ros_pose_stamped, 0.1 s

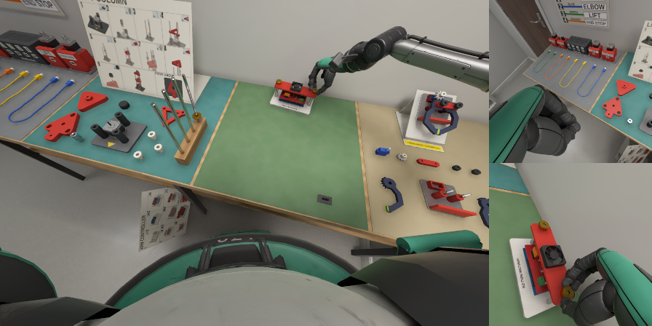R 592 -316 936, 5 2 -100, 95 29 5, 14, tips 13 34 123, 23 61 125, 6 64 125, -10 41 58, -22 41 53. L 344 626 1323, 7 -27 -96, -79 -60 11, 0, tips 13 -49 120, 20 -51 125, 3 -48 124, -12 -47 120, -27 -52 109. Base. Head -6 56. Camera 108 -7 1313, 48 -6 -87, -10 -99 1
right_pose: {position: {x: 0.5925, y: -0.3155, z: 0.9356}, orientation: {x: 0.594, y: 0.804, z: 0.022, w: 0.016}}
right_gripper: {position: 0.0135}
right_thumb: {thumb_x: 0.0128, thumb_y: 0.0340, thumb_z: 0.1228}
right_index: {index_x: 0.0233, index_y: 0.0614, index_z: 0.1246}
right_middle: {middle_x: 0.0058, middle_y: 0.0638, middle_z: 0.1253}
right_ring: {ring_x: -0.0099, ring_y: 0.0409, ring_z: 0.0581}
right_little: {little_x: -0.0216, little_y: 0.0407, little_z: 0.0528}
left_pose: {position: {x: 0.3435, y: 0.6260, z: 1.3229}, orientation: {x: 0.889, y: -0.435, z: 0.093, w: 0.107}}
left_gripper: {position: 0.0000}
left_thumb: {thumb_x: 0.0132, thumb_y: -0.0492, thumb_z: 0.1200}
left_index: {index_x: 0.0201, index_y: -0.0505, index_z: 0.1253}
left_middle: {middle_x: 0.0034, middle_y: -0.0480, middle_z: 0.1240}
left_ring: {ring_x: -0.0115, ring_y: -0.0473, ring_z: 0.1200}
left_little: {little_x: -0.0273, little_y: -0.0521, little_z: 0.1092}
base: {forward: 0.0000, left: 0.0000, turn_left: 0.000}
head: {pan: -0.101, tilt: 0.971}

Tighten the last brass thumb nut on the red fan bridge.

right_pose: {position: {x: 0.5924, y: -0.3167, z: 0.9343}, orientation: {x: 0.703, y: 0.711, z: 0.017, w: 0.015}}
right_gripper: {position: 0.0000}
right_thumb: {thumb_x: 0.0176, thumb_y: 0.0468, thumb_z: 0.1188}
right_index: {index_x: 0.0220, index_y: 0.0551, index_z: 0.1226}
right_middle: {middle_x: 0.0055, middle_y: 0.0544, middle_z: 0.1216}
right_ring: {ring_x: -0.0100, ring_y: 0.0412, ring_z: 0.0575}
right_little: {little_x: -0.0215, little_y: 0.0413, little_z: 0.0513}
left_pose: {position: {x: 0.3436, y: 0.6255, z: 1.3234}, orientation: {x: 0.889, y: -0.435, z: 0.093, w: 0.106}}
left_gripper: {position: 0.0004}
left_thumb: {thumb_x: 0.0182, thumb_y: -0.0616, thumb_z: 0.1139}
left_index: {index_x: 0.0195, index_y: -0.0364, index_z: 0.1190}
left_middle: {middle_x: 0.0050, middle_y: -0.0437, middle_z: 0.1222}
left_ring: {ring_x: -0.0115, ring_y: -0.0474, ring_z: 0.1200}
left_little: {little_x: -0.0274, little_y: -0.0516, little_z: 0.1092}
base: {forward: 0.0000, left: -0.0001, turn_left: 0.000}
